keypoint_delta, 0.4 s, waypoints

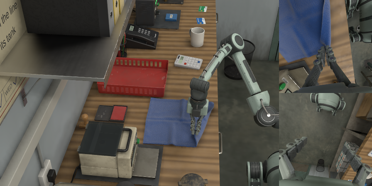R 765 1013 1683, 0 100 0, -99 0 14, 116. L 211 1187 1256, -1 100 1, 97 1 -23, 3. Camera 1256, -2 61 79, 100 3 0

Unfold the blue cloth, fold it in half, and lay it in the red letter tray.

R500501500500499500500499500 L509496497496500497506500498
